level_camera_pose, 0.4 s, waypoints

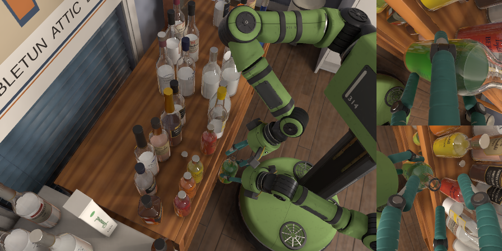R 157 853 382, -52 85 -2, -85 -52 -3, 54. L 154 994 375, -56 68 46, -53 -73 44, 65. Camera 1071, 0 87 50, 100 0 0
R539713346448585498415448497054 L539749344444568546447427544065

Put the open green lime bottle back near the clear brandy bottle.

R534724346448585498415448497050 L539748344444568546447427544056
